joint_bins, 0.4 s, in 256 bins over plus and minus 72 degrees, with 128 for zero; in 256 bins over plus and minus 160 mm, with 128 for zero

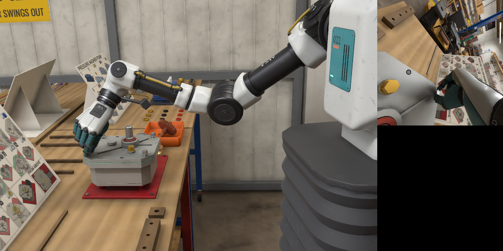R joints 40 27 71 52 -81 -79, 613 -380 1020, 36 -17 -92, 41 91 0, 2, tips 15 36 124, 15 62 126, 6 44 74, -10 40 66, -21 39 60. Torso joints 462. Base. Camera 421 696 1442, -8 -94 -32, -99 10 -4

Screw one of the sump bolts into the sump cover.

122 118 140 88 137 190 0 129 140 123 130 117 123 128 128 125 128 129 124 129 128 125 128 128 128 128
